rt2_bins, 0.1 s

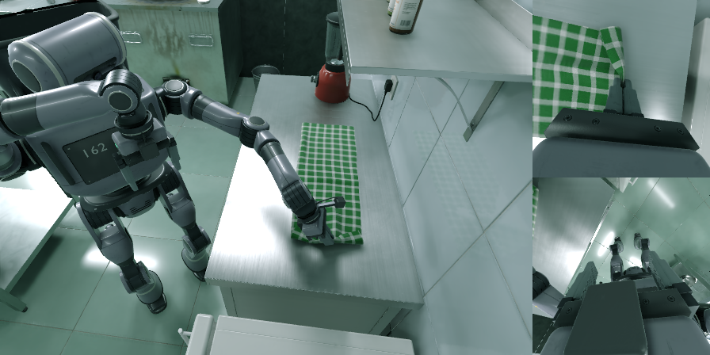R 401 38 1217, 0 0 -100, 0 -100 0, 94. L 672 382 938, 37 35 -86, 67 -74 -1, 6. Camera 939 -52 1704, -55 42 -72, 61 79 -1

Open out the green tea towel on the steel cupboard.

0 128 128 128 128 128 128 0 128 128 128 128 128 128 189
